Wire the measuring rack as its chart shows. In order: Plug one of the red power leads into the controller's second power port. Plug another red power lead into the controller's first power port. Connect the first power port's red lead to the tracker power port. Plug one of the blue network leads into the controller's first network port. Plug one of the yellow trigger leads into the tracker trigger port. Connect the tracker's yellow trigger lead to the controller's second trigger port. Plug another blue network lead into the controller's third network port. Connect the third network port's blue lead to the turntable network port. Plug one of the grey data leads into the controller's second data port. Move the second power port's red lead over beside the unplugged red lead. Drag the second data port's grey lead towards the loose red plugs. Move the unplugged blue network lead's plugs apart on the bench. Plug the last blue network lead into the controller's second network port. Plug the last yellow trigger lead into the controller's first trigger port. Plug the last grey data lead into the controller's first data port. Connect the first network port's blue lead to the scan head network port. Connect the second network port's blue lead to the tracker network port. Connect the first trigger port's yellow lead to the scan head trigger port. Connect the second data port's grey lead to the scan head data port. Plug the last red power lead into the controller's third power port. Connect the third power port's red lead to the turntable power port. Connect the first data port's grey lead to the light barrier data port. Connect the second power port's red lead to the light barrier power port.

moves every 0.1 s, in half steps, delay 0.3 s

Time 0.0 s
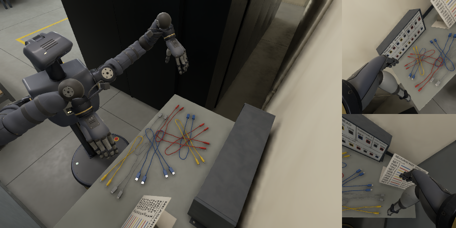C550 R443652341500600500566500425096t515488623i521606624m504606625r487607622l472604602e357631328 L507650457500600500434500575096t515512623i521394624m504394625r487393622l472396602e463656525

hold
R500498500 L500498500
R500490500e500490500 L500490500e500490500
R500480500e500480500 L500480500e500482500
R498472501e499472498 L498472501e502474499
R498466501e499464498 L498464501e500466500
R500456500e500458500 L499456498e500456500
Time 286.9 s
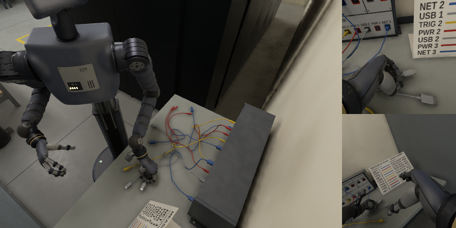C550 R396683338589546498508480402096t515488623i521606624m504606625r487607622l472604602e333672440 L474741336479586454406495534000t517461607i519447609m507455563r490457556l478459551e477686445

Lt500511499i499486498m499501507r500502509l500501505
Lt500513500i498484500r500501505l501501505
Lt500513502m500500503l501501503
Lt500505501i499495501m500500505r500500502
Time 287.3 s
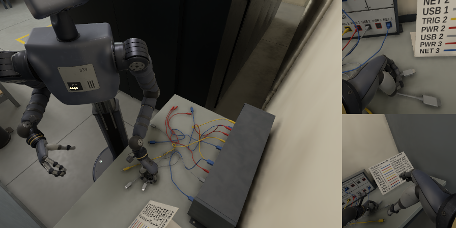C550 R396683338589546498508480402096t515488623i521606624m504606625r487607622l472604602e333672440 L475744336480586454405495531000t518461605i519446606m507457566r490458558l478460553e476686444

Ll500500502
Li500501500
Lr500500502l500500502
Lr500501501
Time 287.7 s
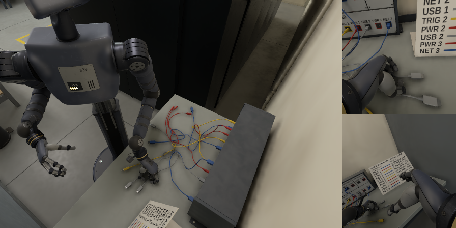C550 R396683338589546498508480402096t515488623i521606624m504606625r487607622l472604602e333672440 L475744336480586454405495531016t517475607i517431608m506457572r490459564l479461557e476686444

Lr500501501
hold
L501494504
L505470514500502500500
L506450518499510498500
L498452501496528495500
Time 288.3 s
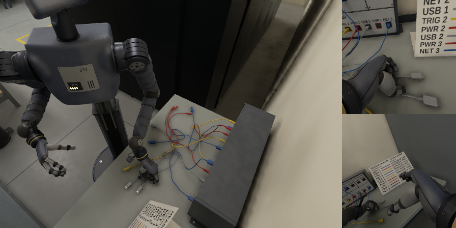C550 R396683338589546498508480402096t515488623i521606624m504606625r487607622l472604602e333672440 L475744336480586454405495531015t517474607i517432608m506456574r490460566l478461559e476686444

L491468482496542495500
L491480474496540495500
L493486480496528498500
L496492491497516500500
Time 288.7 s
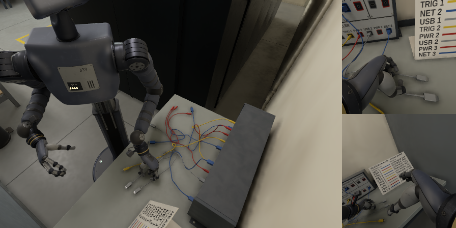C550 R396683338589546498508480402096t515488623i521606624m504606625r487607622l472604602e333672440 L475736338477586455409497541015t517474607i517432608m506456574r490460566l478461559e483683448

L496494495
L497498500500504500500
L500500500500502500500
hold
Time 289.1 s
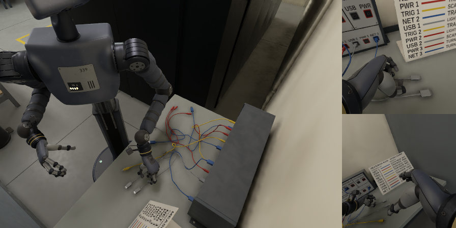C550 R396683338589546498508480402096t515488623i521606624m504606625r487607622l472604602e333672440 L474733334469586459420500560015t517474607i517432608m506456574r490460566l478461559e494681445

hold
hold
L497502500
L489512486500506500500
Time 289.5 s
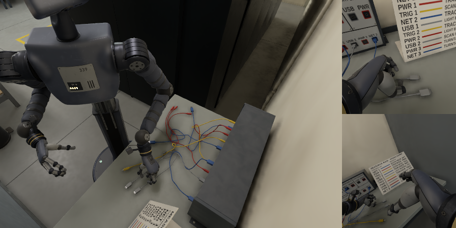C550 R396683338589546498508480402096t515488623i521606624m504606625r487607622l472604602e333672440 L473732334469586459421500561015t517474607i517432608m506456574r490460566l478461559e495680445

L480522473500514500500
L476526465500516500500
L476528465500516500500
L477528472500514500500
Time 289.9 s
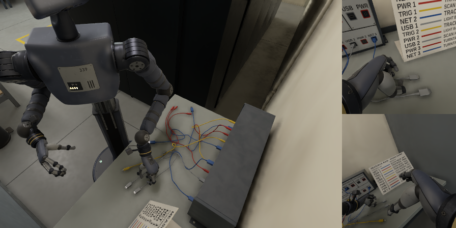C550 R396683338589546498508480402096t515488623i521606624m504606625r487607622l472604602e333672440 L472733333468586460422500562015t517474607i517432608m506456574r490460566l478461559e495681443

L483528480500510500500
L492524486e488508487
L500516490
L501510494
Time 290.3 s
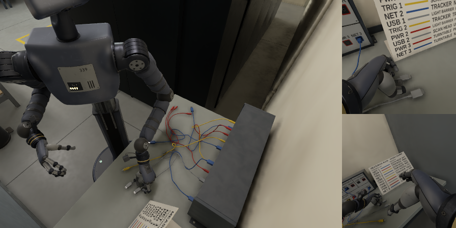C550 R396683338589546498508480402096t515488623i521606624m504606625r487607622l472604602e333672440 L467740326464586464429500571015t517474607i517432608m506456574r490460566l478461559e496683435

hold
hold
Lt500496500i501505500
Lt500495500
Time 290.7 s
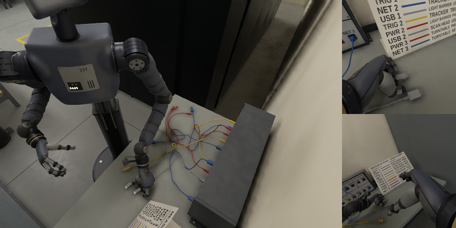C550 R396683338589546498508480402096t515488623i521606624m504606625r487607622l472604602e333672440 L466743324463586465431500572015t517474607i517432608m506456574r490460566l478461559e494684433

Li501505500
Li500505500
Li500505500
Lt500498500i500505500
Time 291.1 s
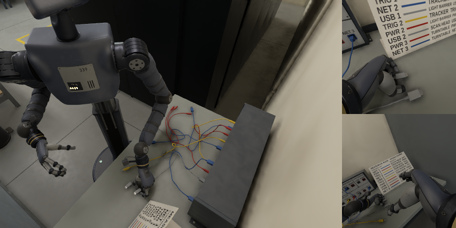C550 R396683338589546498508480402096t515488623i521606624m504606625r487607622l472604602e333672440 L466744324463586465431500572010t517471607i518436608m506456574r490460566l478461559e494684433

Lt500501499i500501499
Lt501492496i502509495m500500498r500500498l501500499
Lt502483490i504516489m500500497r500500497l501500497
Lt503477486i505521485m500500497
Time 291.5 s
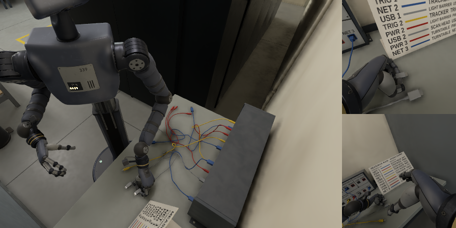C550 R396683338589546498508480402096t515488623i521606624m504606625r487607622l472604602e333672440 L466744324463586464431500572006t517469607i518440609m506456574r490460566l478461559e494684433

Lm500500497r500500497
Lt502476485i505523484m500500497r500500497l500500498
Lm500500497l500499498
Lm500500497r500500497l501499498
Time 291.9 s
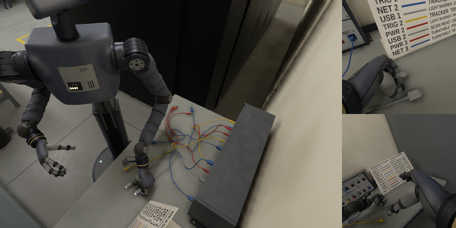C550 R396683338589546498508480402096t515488623i521606624m504606625r487607622l472604602e333672440 L466744324463586465431500572005t519468606i518440608m506456571r490460563l479461556e494684433

Lm500500497l500499498
L501494502m500500497r500499497l500499498
L503468508500494500500
L506442518498486501500i505524483m500499497r500499498l500499498
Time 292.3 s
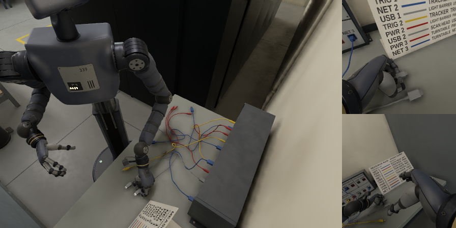C550 R396683338589546498508480402096t515488623i521606624m504606625r487607622l472604602e333672440 L466744324463586465431500572004t519468607i519440608m506456567r490460560l479460554e494684433

L512428539498468501500
L516424558498452501500
L521426569498444501500r499499499e415500571
L529434568500440500500e408496561
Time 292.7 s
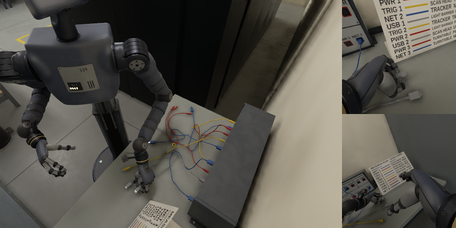C550 R396683338589546498508480402096t515488623i521606624m504606625r487607622l472604602e333672440 L467735326466585461425500567004t520468607i518440609m506456564r490459557l478459552e494684436

L537450567500440500500e421492549
L545466566499440498500r500498499e455490534
L552480566500440500500e486492521
L555486567500442500500e497494512
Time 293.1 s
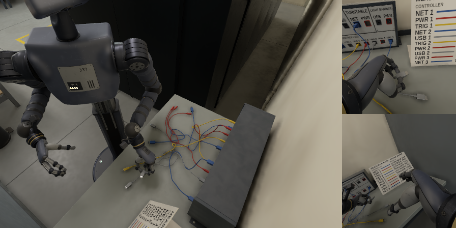C550 R396683338589546498508480402096t515488623i521606624m504606625r487607622l472604602e333672440 L474720340484585450405500530004t520468607i518441609m506455563r490458556l478458551e479683450

L557488567502442499500e503496508
L557488567502440499500e491498504
L562490563500440500500
L571496562502442499500
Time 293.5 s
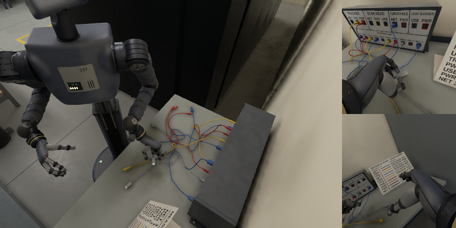C550 R396683338589546498508480402096t515488623i521606624m504606625r487607622l472604602e333672440 L486715355506585447401500488004t520468607i518441609m506455563r490457556l478458551e474681456

L590502557502444499500
L605508551502448499500
L614516542500454500500
L618522534500462500500e526512475
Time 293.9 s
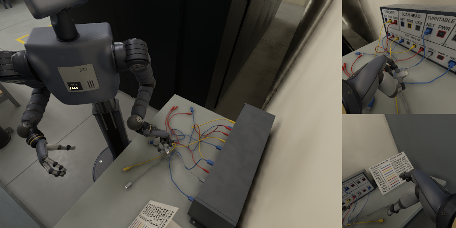C550 R396683338589546498508480402096t515488623i521606624m504606625r487607622l472604602e333672440 L499713367526585453413500451004t520468607i518441609m506455563r490457556l478458551e470680457

L620526527502468499500e540512470
L619532519503474500500e544512462
L614546502504486499500e537514452
L604556485507496500500e536514448
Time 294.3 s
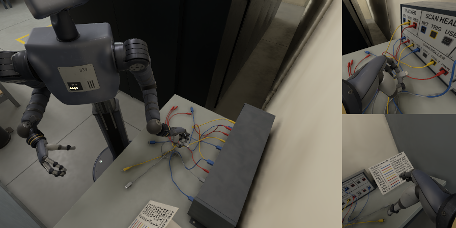C550 R396683338589546498508480402096t515488623i521606624m504606625r487607622l472604602e333672440 L527717378541585466436500423004t520468607i518441609m506455563r490457556l478458551e471682454

L580544477507502500500t500476484i506524482e519516446
L556526475e510512453
L531514482e507506470
L513504490
